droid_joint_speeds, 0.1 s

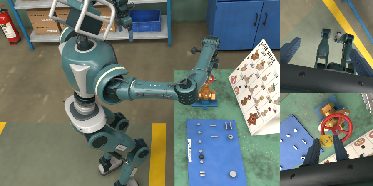R joints 104 53 -98 88 -82 94 -89, 502 -313 202, 0 0 -100, 83 55 0, 29. L joints 111 48 -79 126 -63 102 -98, 314 161 287, 0 0 -100, 0 -100 0, 110. Torso joints 372. Base. Camera -250 -1054 1196, 31 62 -72, 84 -53 -9

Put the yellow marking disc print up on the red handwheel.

[-0.08, -0.22, 0.01, -0.17, -0.01, -0.06, 0.05, 0.77, 0.00, -0.01, 0.00, -0.01, 0.00, 0.00, 0.01, 0.00, 0.001, 0.000, 0.000, 0.00]
